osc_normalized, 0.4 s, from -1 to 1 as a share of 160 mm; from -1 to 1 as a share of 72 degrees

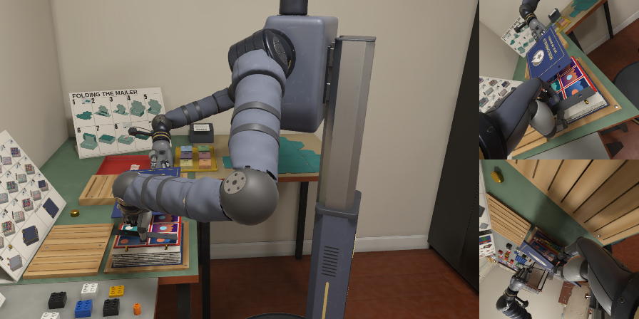R 467 11 144, -43 90 5, -3 4 -100, 0, tips 17 40 125, 24 55 126, 7 54 126, -10 44 55, -22 42 51. L 333 293 88, 4 -6 -100, -48 87 -8, 8, tips 18 -30 107, 18 -62 109, 6 -43 68, -10 -40 60, -21 -40 54. Base. Camera -174 1056 631, 30 -89 -35, -94 -33 2

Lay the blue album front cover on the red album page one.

[0.000, 0.000, 0.000, 0.000, 0.000, 0.000, 1.00, 0.000, 0.000, 0.000, 0.000, 0.000, 0.000, 0.000, 0.000, 0.000, 0.000, 0.000, 0.000, 0.000, 0.000, 0.000, -0.002, 0.004, -0.059, 0.010, 0.007, -0.035, 1.00, 0.000, 0.000, 0.000, 0.000, 0.000, 0.000, 0.000, -0.003, -0.006, 0.001, -0.006, -0.009, -0.004, -0.006, -0.007, 0.000, 0.000, 0.000]
